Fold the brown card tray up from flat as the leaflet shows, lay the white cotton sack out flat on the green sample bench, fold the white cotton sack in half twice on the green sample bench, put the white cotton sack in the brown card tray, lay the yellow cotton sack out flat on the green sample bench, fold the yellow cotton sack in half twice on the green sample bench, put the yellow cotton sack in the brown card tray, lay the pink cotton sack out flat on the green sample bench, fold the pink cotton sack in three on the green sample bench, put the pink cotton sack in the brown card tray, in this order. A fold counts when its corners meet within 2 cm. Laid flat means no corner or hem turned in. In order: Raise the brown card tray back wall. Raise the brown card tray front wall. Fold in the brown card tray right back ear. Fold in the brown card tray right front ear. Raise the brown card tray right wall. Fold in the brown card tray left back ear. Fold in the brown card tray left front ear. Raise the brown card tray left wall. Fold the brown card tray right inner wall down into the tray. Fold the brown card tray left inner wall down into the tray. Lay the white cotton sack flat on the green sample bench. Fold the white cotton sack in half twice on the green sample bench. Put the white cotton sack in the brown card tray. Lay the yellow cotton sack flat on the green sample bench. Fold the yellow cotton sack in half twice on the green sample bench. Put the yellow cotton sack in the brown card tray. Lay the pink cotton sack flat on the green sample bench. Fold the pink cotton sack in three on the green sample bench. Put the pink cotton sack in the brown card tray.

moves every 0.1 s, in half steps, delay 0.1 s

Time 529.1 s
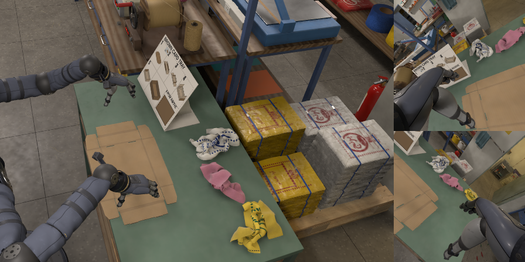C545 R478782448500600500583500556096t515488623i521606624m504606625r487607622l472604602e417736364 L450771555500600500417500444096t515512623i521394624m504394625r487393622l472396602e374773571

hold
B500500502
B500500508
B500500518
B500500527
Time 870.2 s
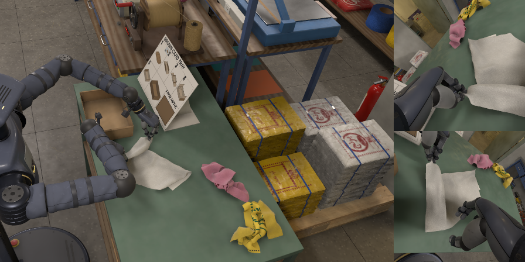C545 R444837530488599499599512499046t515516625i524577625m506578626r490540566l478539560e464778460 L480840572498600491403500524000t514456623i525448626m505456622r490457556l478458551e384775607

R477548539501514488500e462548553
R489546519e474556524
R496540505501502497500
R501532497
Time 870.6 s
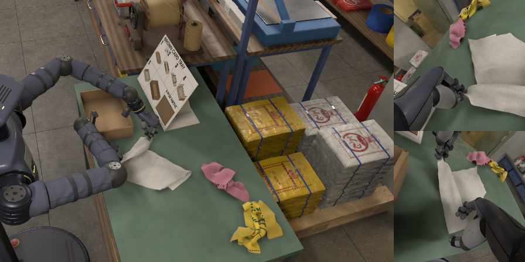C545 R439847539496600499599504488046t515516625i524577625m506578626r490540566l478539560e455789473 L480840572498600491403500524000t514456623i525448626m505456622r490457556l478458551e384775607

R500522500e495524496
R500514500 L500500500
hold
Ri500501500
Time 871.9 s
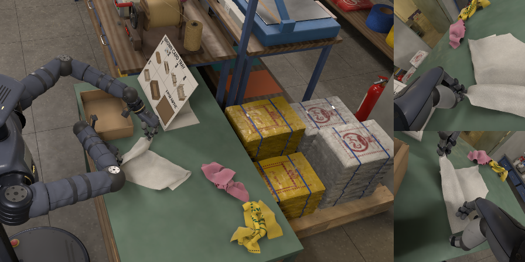C545 R439851539498600500599502488046t515516625i523577625m506577625r490540566l478539560e454793473 L480840571498600491403500524000t514456623i525448626m505456622r490457556l478458551e384775607

Ri500495500m500495500
Rt500505500i500494500m500495500
R499504498t500505500i500494500m500495500
Rt500504500i500495500m500495500
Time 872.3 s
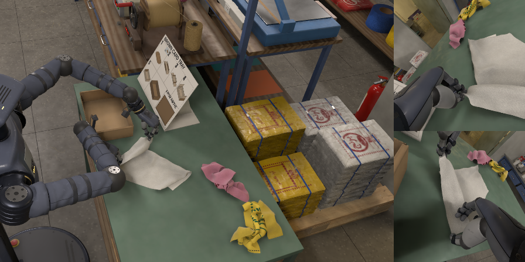C545 R440851539498600500599502487038t515520625i524573625m506573625r490540566l478539560e454793473 L480840571498600491403500524000t514456623i525448626m505456622r490457556l478458551e384775607

Rt500504500i500494500m500495500
Rt500505500i500495500m500495500
Rt500505500i500495500m500495500
Rt500505500i500495500m500495500
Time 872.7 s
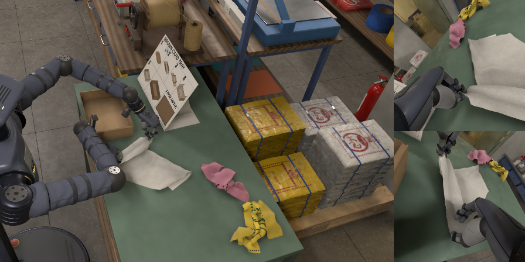C545 R440851539498600500599502488025t515526625i524565625m506566625r490540566l478539560e455793472 L480840571498600491403500524000t514456623i525448626m505456622r490457556l478458551e384775607

Rt500505500i500495500m500495500
R499506498t500505500i500495500m500495500
Rt500505500i500495500m500495500
Rt500505500i500495500m500495500
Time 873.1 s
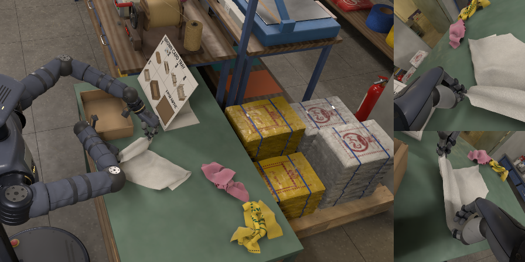C545 R440851539497600500599503487013t515532625i524559625m506560625r490540566l478539560e455793472 L480840571498600491403500524000t514456623i525448626m505456622r490457556l478458551e384775607

Rt500506500i500495500m500495500
R497504499t500506500i500495500m500495500
Rt500506500i500494500m500495500
Rt500506500i500494500m500494500
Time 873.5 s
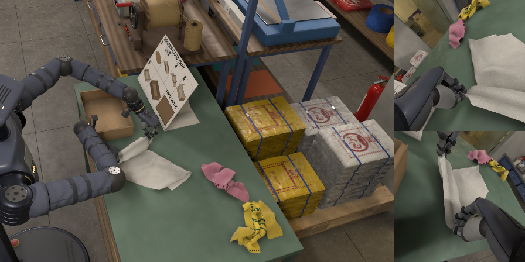C545 R440851539497600500599503487001t515538625i524555626m506554626r490540566l478539560e455793472 L480840571498600491403500524000t514456623i525448626m505456622r490457556l478458551e384775607

Rt500507499i499493498m500494499
Rt500506499m500494499
Rt500504498m500498499
Rt501510497i499497499m500496498r500500499l501500499
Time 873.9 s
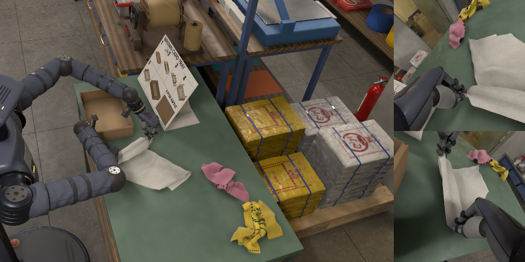C545 R439851539497600500599503488000t515540625i524547625m506550626r490540566l478539560e455793472 L480840571498600491403500524000t514456623i525448626m505456622r490457556l478458551e384775607

Rt501515495i498495498m499494497r500500497l501500497
hold
Rr500500497l501500497
Rr500500497l501500498
Rl500500498
Rr500500497l500500498
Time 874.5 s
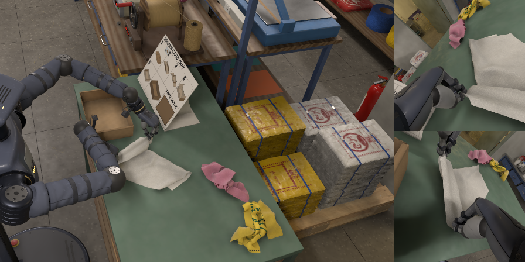C545 R439851539497600500599503488000t514542625i523547625m506550626r490540562l479539556e455793472 L480840572498600491403500524000t514456623i525448626m505456622r490457556l478458551e384775607

Rt502519493i498492497m500492496l500500498
Rt503525489i497490495m499489493r500501497l500501498
R501498497t503525489l500501498
R506490495t503525489m498489494
R515474490r500501499l500501499
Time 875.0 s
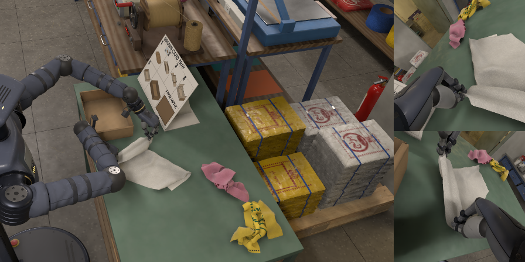C545 R439851539497600500599503488000t515543625i525547624m508549625r490541558l479540553e455793472 L480840571498600491403500524000t514456623i525448626m505456622r490457556l478458551e384775607

R527452482r500501499l500501499
R531442477i495490496l500501499
R528450479t503518492r499501499
R518468486t501502499i497499499m502501500
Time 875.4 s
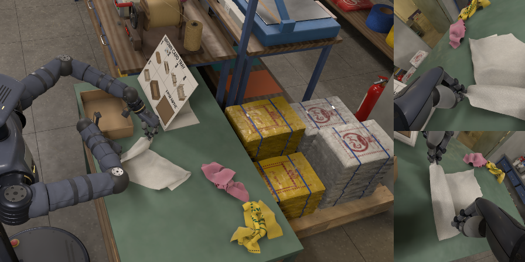C545 R444842535497600500599503488000t515551622i525547625m503545623r490542557l478541551e458789468 L480840572498600491403500524000t514456623i525448626m505456622r490457556l478458551e384775607

R508486494t500494502i499502501m503505502r500500503l501499503
R502496499t500493502i499502500m503505502r500499506l501498505
Rt500498500i499499499m501502501r500499506l501498506
Rr500499504
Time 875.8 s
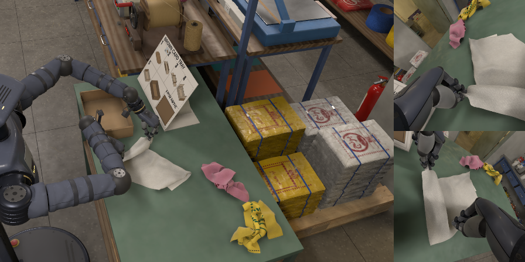C545 R447837534497600500599503488000t516549623i525550626m506546624r490541559l479540554e460786465 L480840572498600491403500524000t514456623i525448626m505456622r490457556l478458551e384775607

Rt500499500
Rt500502499i498497498m500501500
Rt500503499r500500499l500500499
Rt500504499m501500500
Rt501506498i498496498m500499499r500501498l500501498
Rt500504499i499497499m501500500r500501498
Rt500501500i499500500m500501501
R498502501500502500500t500497501i500501500m501505502r500499500
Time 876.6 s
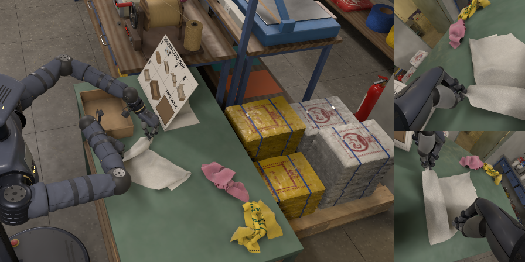C545 R447837534497600500599503488000t516549623i524549625m505546623r490541561l479540556e460786465 L480840572498600491403500524000t514456623i525448626m505456622r490457556l478458551e384775607

R497502504500504500500t499483503i501513502m501517503r500500502l500500502 L499502498
R496504505500508500500t500472502i501524500m501525502r500499504
R494506505500510500500t499465502i500526499m501528502r500499504 L496504497
R493508508500512500500i499519497m500521500l500500502 L496504497
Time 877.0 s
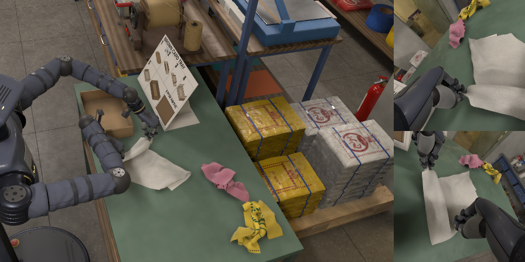C545 R446838534497600500599503484005t516540624i525560628m506558625r490541563l478540557e459787467 L480840571498600491403500524000t514456623i525448626m505456622r490457556l478458551e384775607

R491508509499512498500 L496504497
R491508509499512498500i499504500r500500501e488504520 L496504497
R490508507502512499500l501499501e490500516 L496506497
R492508506502514499500e490498516 L496504497
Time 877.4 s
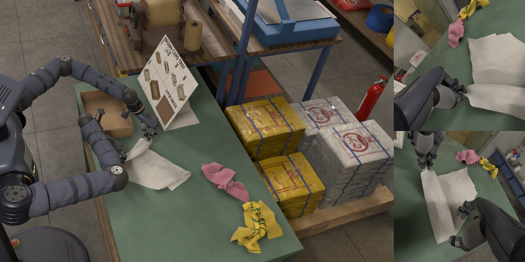C545 R445840536497600500597503477049t515515624i524578625m506579625r490540566l478540559e457789471 L479841571498600491403500524000t514456623i525448626m505456622r490457556l478458551e383776607

R493508508500514500500e489498517 L496504497
R493510508499510498500e489502514 L496504497
R494518505499508498500e490508512 L495506498
R495528503500506500500 L494508496
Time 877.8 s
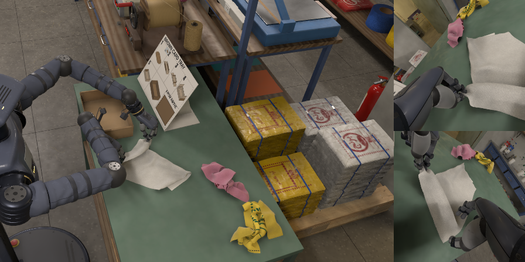C545 R443841538498600501594502467050t515514624i524580625m506579625r490540566l479539560e454789474 L479842570498600491403500524000t514456623i525448626m505456622r490457556l478458551e383776607

R498536501 L493510495
R500536500 L493510495
R500530500 L495508496
R500518500 L496506497
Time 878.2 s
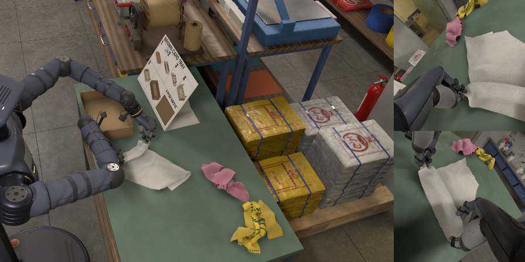C545 R442849538498600500593502464050t515514624i524579625m506579625r490540566l479539560e453793475 L477844569498600491403500524000t514456623i525448626m505456622r490457556l478458551e382777607

hold
hold
hold
Rm500500501
R499506498
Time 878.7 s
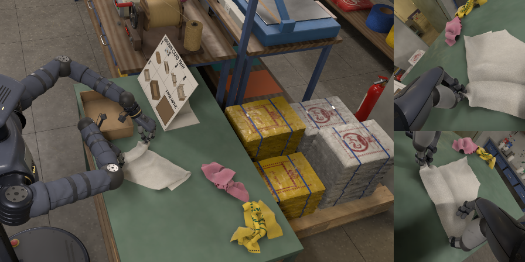C545 R442851538499600501593501464050t515514624i524579625m506579625r490540566l479539560e453794475 L476845569498600491403500524000t514456623i525448626m505456622r490457556l478458551e382777607

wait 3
Rm500501501
hold
hold
Rt500505500i500495500m500495500
hold
Rt500505500i500495500m500495500
Rt500504500i500495500m500495500
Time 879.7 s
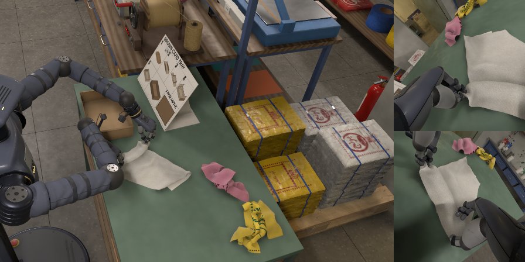C545 R443851538499600500593501464042t515518624i524576625m506575625r490540566l479539560e453794475 L476845569498600491403500524000t514456623i525448626m505456622r490457556l478458551e382777607

Rt500504500i500495500m500495500
Rt500504500i500495500m500495500
Rt500504500i500495500m500495500
Rt500505500i500496500m500496500
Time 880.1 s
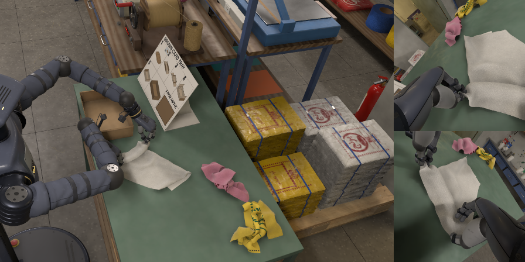C545 R443851538499600501593501464033t515522624i524571625m506569625r490540566l479539560e453794475 L476845569498600491403500524000t514456623i525448626m505456622r490457556l478458551e382777607

Rt500505500i500496500m500496500
Rt500505500i500496500m500496500
Rt500505500i500496500m500496500
Rt500505500i500496500m500496500
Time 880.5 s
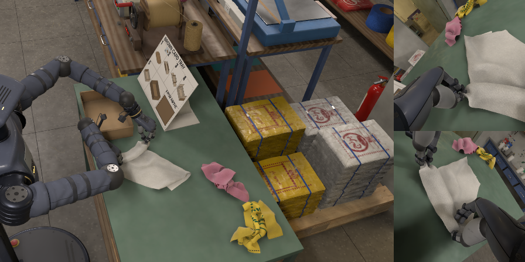C545 R443851538499600501593501464022t515528625i524566625m506564625r490540566l479539560e453794475 L476845569498600491403500524000t514456623i525448626m505456622r490457556l478458551e382777607

Rt500505499i500496500m500496500
R500506500t500505499i500496500m500496500
Rt500505500i500497500m500496500
Ri500497500m500496500
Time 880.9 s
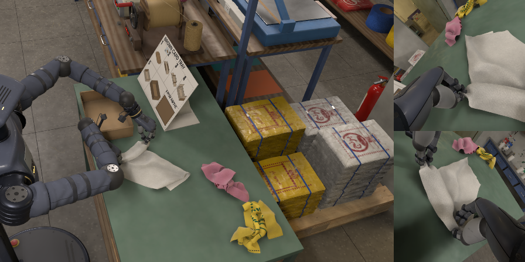C545 R443851538499600501593502464011t515533624i524560625m506559625r490540566l479539560e453794475 L476845569498600491403500524000t514456623i525448626m505456622r490457556l478458551e382777607

Rt500503501i500497501m500496501
Rt500504500i500497501m500496501
Rt500506500i500496500m500495500
Rt500507500i500495500m500494500
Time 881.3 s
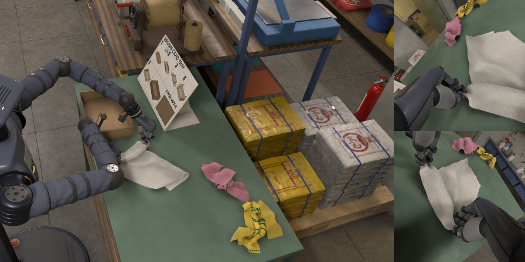C545 R443851538498600501593502464004t515537625i524556625m506554626r490540566l479539560e453794475 L476845569498600491403500524000t514456623i525448626m505456622r490457556l478458551e382777608

Rt500507500i500495500m500494500
Rt500503499i500495500m500499500
Ri500494499
Rt500507498i500497499m500497499
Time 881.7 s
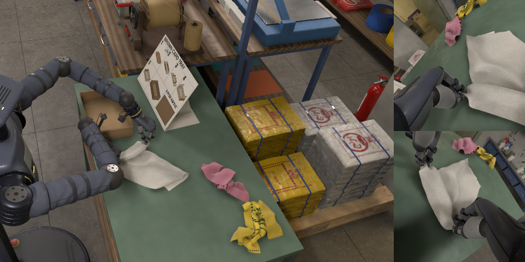C545 R443851538498600501593502464000t515537626i524552626m507552626r490540566l479539560e453794475 L476845569498600491403500524000t514456623i525448626m505456622r490457556l478458551e382777607

Rt501514496i499496498m499493497r500501499l500500499
Rt502523492i497493496m499490495r500500497l500500497
R501502497498496501500t502529488i496489495m498487493
R506492490499492503500r500500497l501500497
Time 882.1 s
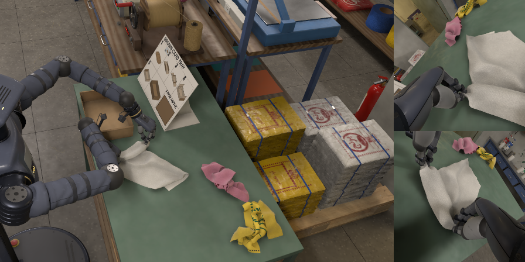C545 R442851538498600501593502465000t515539626i524552625m506552626r490540564l479539558e453794475 L476845569498600491403500524000t514456623i525448626m505456622r490457556l478458551e382777607

R516474478501484502500m500487493r500500497l501501498
R527452466502474504500r500500497l501501498
R531446464502472504500r500500497l500500498e544448442
R527456468502476504500r500500497l500500498e535438453
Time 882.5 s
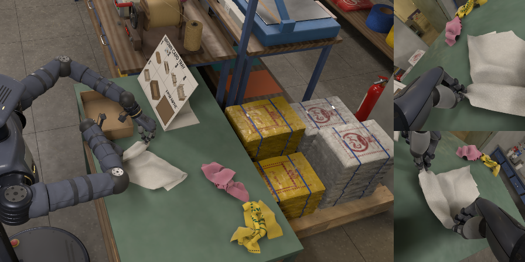C545 R447844533496600501598504479000t517540625i523553626m506550626r490540561l479540555e458790468 L477845569498600491403500524000t514456623i525448626m505456622r490457556l478458551e382777607

R515474481499484503500l500500498e519456472 L500500500
Rr500501498l500501498e506484490
R500498500
Rr499501498l500501499
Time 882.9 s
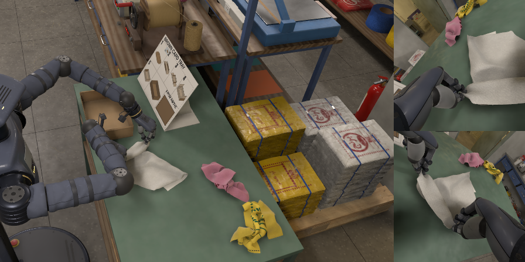C545 R449839530494600500599505488000t517540625i524553626m507550626r491540558l479541552e463781461 L477845569498600491403500524000t514456623i525448626m505456622r490457556l478458551e382777607

Rr499501499l500501499
hold
Rr500502499
hold
R501496497500498500500 L499494498
R504480487500494500500e510468484 L494476492503496501500
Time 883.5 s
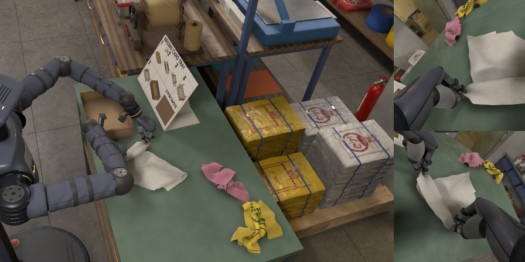C545 R449839530494600500599506488000t517540625i524553626m507550626r490542556l478542551e463781461 L477845569498600491403500524000t514456623i525448626m505456622r490457556l478458551e382777607

R507460474501488497500e517442471 L485454483504492500500
R510438457501480497500e519436450 L476428474504488500500
R512424444501474497500 L470408468506486499500
R515416441501472497500e516424418 L471400465506484499500
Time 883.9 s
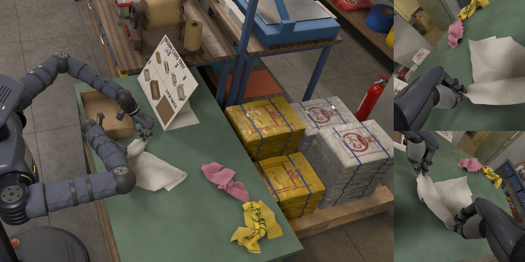C545 R451831524496600500600504497000t517540625i524553626m507550626r490543556l478542551e466771455 L474836566498600493402499519000t514456623i525448626m505456622r490457556l478458551e380772609

R517416442500472496500e508416415 L470402464507484501500
R516418443498472496500e505434408 L469402466507484501500
R516418443499472498500e498454404 L468404463504484500500
R520420443500470500500e494466395 L464410456504482503500
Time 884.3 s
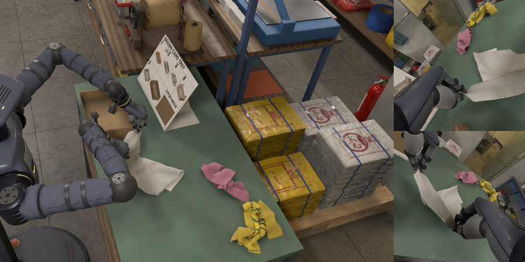C545 R454813512499600500598501518000t518540625i524553626m507550626r490543556l478542551e468756436 L467814559500600498400500506000t514456623i525448626m505456622r490457556l478458551e377761609

R524420441499468503500 L460414448502482504500
R525422440500466504500 L459418442500482504500e511440478
R526422442500464504500 L457422441498480505500
R527422443499464503500 L456422440499478507500
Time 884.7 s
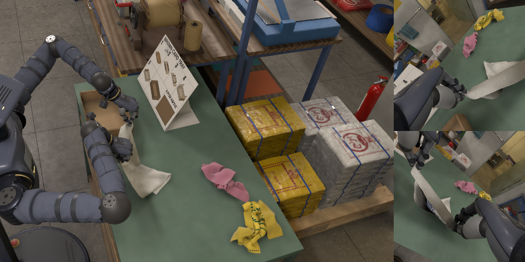C545 R458797500498600499592502538000t518540625i524553626m507550626r490543556l478542551e465750412 L460797550499600499400499494000t514456623i525448626m505456622r490457556l478458551e378750606

R526422444498464505500 L455422442499480507500
R516424447499468507500 L452422446499484507500
R498424452497474508500 L448424450497486511500e502440463
R468424460494486514500 L441424458495492516500
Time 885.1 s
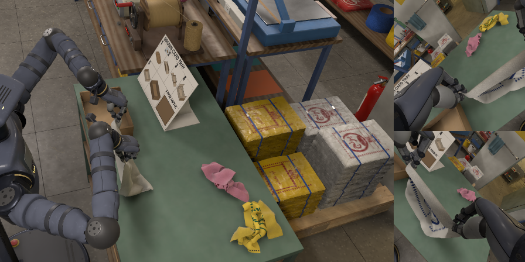C545 R464778487494600498577506563000t518540625i524554626m507550625r490543556l478542551e460751394 L448778536495600498403495478000t514456623i525448626m505456622r490457556l478458551e381737599

R443424468491496518500e484458499 L434424468492498520500
R433426474490498521500i497486494 L431426475491500522500
R428438474490500521500 L426436475491500522500
R424468469492500520500 L422466470493502522500
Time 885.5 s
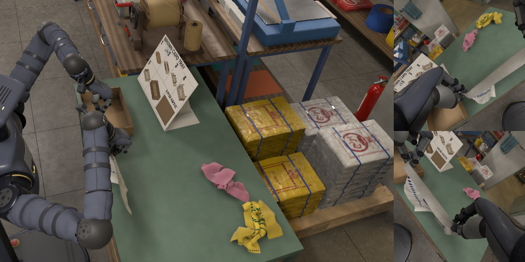C545 R453762479482598493571517568000t518540625i524554626m507550625r490543556l478542551e456743392 L434762528483598493405482474000t514456623i525448626m505456622r490457556l478458551e378727594

R420500467492500520500 L420498467492502520500
R423532468492502520500 L423530468492500520500e485498505
R432554472491502518500 L431552475492500520500e489506510
R452558482492500515500 L451556482491502518500
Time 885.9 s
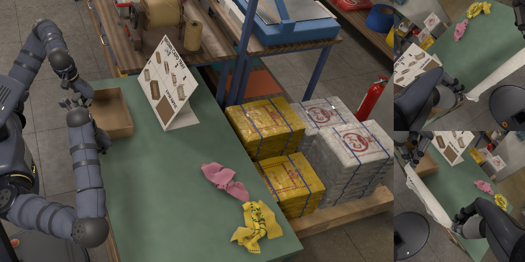C545 R435760472469594488568531567000t518540625i525553626m507550625r490543556l478542551e454741391 L416760521470595488409468475000t514456623i525448626m505455622r490457556l478458551e375724593

R475550490494500514500 L472548489494502514500
R489530497 L489528497
L499510498497500504500
hold
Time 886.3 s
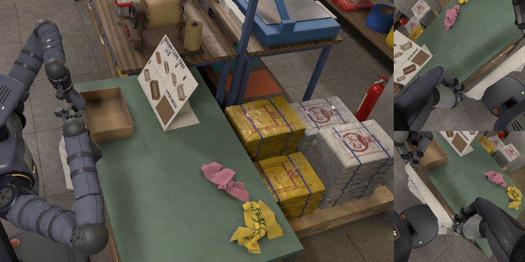C545 R428769469460591485564539566000t519540625i525553626m507550625r490543556l478542551e454745388 L409769519461591485412458476000t514456623i525448626m505455622r490457556l478458551e376727595

hold
hold
hold
hold
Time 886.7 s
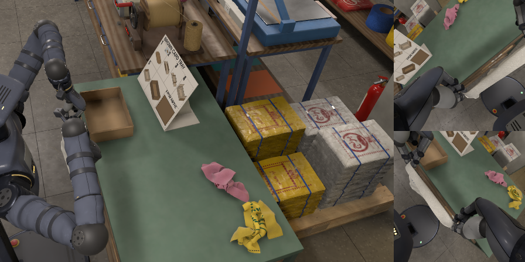C545 R427769469460591485564539566000t519540625i525553626m507550625r490543556l478542551e454745388 L408769518461591485412458476000t514456623i525448626m505455622r490457556l478458551e376727595

hold
hold
hold
hold
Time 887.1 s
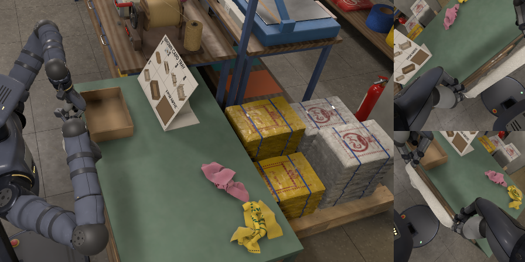C545 R428769469460590485564539566000t519540625i525553626m507550625r490543556l478542551e454745388 L408770518461591485412458476000t514456623i525448626m505455622r490457556l478458551e376727595

hold
hold
hold
R512524501500504496500 L510520502501502497500
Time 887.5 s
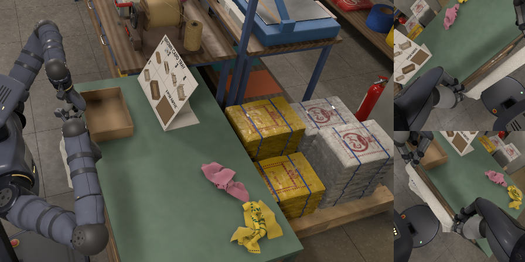C545 R428769469460590485564539566000t519540625i525553626m507550625r490543556l478542551e454745388 L409770518461591485412458476000t514456623i525448626m505455622r490457556l478458551e376727595

R523546502500508491500e497514486 L521542505503502492500
R537570502500510487500 L535568507505502488500
R548588502502512481500 L545586509505500484500
R557592507503512480500 L552590514505500484500e524530508
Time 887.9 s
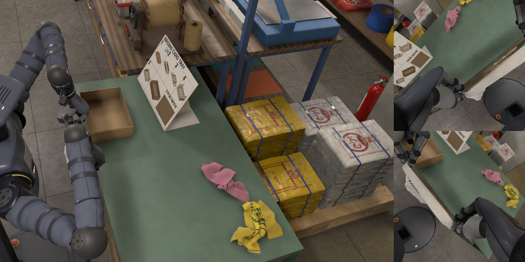C545 R432778470465593486569535563000t519540625i525553626m507550625r490543556l478542551e454748386 L413778519465593487410463476000t514456623i525448626m505455622r490457556l478458551e378730595

R563586513504508482500 L560584521505502484500e524532508
R569578521504504482500 L567576526505502484500e525538510
R574574527505502484500 L574572532506500486500e525540510
R578572530505502484500 L578570534506500486500
